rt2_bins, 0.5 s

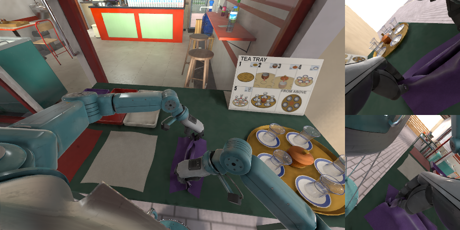R 298 64 45, 0 2 -100, -32 95 2, 0, tips 12 46 122, 22 53 125, 4 57 126. L 472 111 44, 0 0 -100, -31 95 0, 0, tips 14 -45 122, 16 -59 125, 4 -56 124. Base. Head 28 46. Camera 142 38 536, 61 33 -72, 47 -88 0

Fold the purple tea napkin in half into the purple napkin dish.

0 128 128 121 128 128 128 255 128 128 128 128 126 128 128 128 128 128 128 121 128 128 128 255 128 128 128 128 128 128 128 128 128 128 128 128 128 128
